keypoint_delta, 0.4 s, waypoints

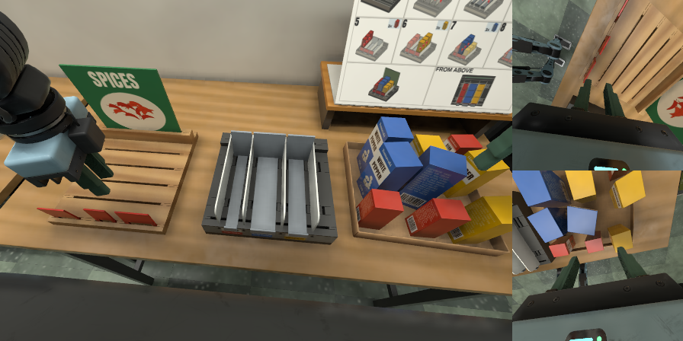R 364 241 186, 0 100 0, 100 0 -9, 70. L -253 300 194, 0 100 0, -22 0 98, 24. Base. Camera 1274, 0 81 58, 100 0 0

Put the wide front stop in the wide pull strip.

R500500500 L511567479515501501489501499 B500500500
